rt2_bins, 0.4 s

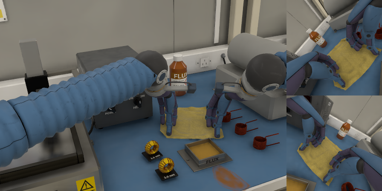R 742 -125 16, 7 26 -96, 97 -22 1, 36, tips 15 16 145, 23 67 142, 6 67 141, -10 66 137. L 806 -12 16, -7 -5 -100, -84 54 3, 36, tips 15 -16 145, 23 -67 142, 6 -67 142, -11 -68 137. Camera 144 291 463, 86 -29 -43, -35 -94 -5

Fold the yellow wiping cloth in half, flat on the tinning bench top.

0 128 128 127 128 128 128 184 127 130 128 128 125 128 128 126 128 128 125 128 128 128 127 128 128 128 187 128 125 128 128 130 128 128 130 128 128 131 128
